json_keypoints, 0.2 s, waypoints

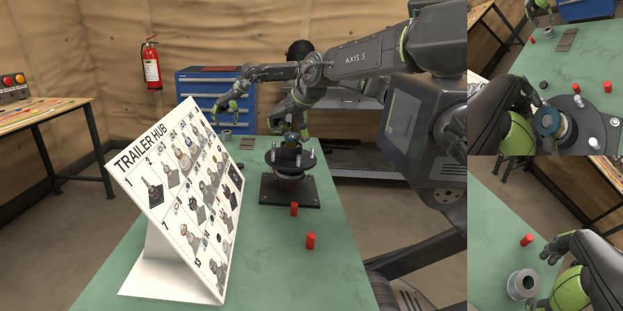R 642 -287 80, 0 0 -100, 99 14 0, 57, tips 15 11 124, 24 83 125, 6 83 125, -10 40 66, -21 39 60. L 392 86 163, -10 -12 -99, -72 69 -1, 26, tips 16 -18 106, 16 -75 107, 6 -43 73, -10 -41 63, -22 -41 57. Base. Camera 428 748 423, 16 -89 -43, -99 -17 -2
{"right": {"points": [642.1, -287.4, 200.5, 603.6, -292.8, 80.6, 679.5, -281.9, 80.3], "thumb": [15.5, 11.0, 124.4], "index": [23.7, 82.7, 125.2], "middle": [6.2, 82.5, 125.0], "ring": [-9.9, 40.1, 66.5], "little": [-21.2, 38.9, 60.0]}, "left": {"points": [404.4, 100.6, 281.2, 375.6, 102.4, 162.5, 408.9, 70.3, 162.9], "thumb": [15.7, -18.0, 106.4], "index": [16.3, -75.3, 107.1], "middle": [6.5, -43.4, 73.0], "ring": [-9.7, -41.5, 62.8], "little": [-21.8, -40.7, 57.1]}, "base": [0.0, 0.0, 0.000]}

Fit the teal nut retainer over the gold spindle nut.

{"right": {"points": [642.1, -287.1, 200.5, 603.8, -292.6, 80.7, 679.4, -281.8, 80.3], "thumb": [15.3, 11.7, 124.4], "index": [23.7, 83.1, 125.2], "middle": [6.2, 82.7, 125.0], "ring": [-9.8, 40.1, 65.9], "little": [-20.9, 38.9, 60.1]}, "left": {"points": [404.2, 101.1, 281.3, 377.9, 100.6, 162.6, 406.3, 73.2, 163.0], "thumb": [16.6, -23.0, 106.4], "index": [16.3, -70.3, 107.1], "middle": [6.5, -43.4, 74.0], "ring": [-9.7, -40.5, 66.4], "little": [-20.8, -38.7, 59.8]}, "base": [0.1, 0.1, 0.000]}
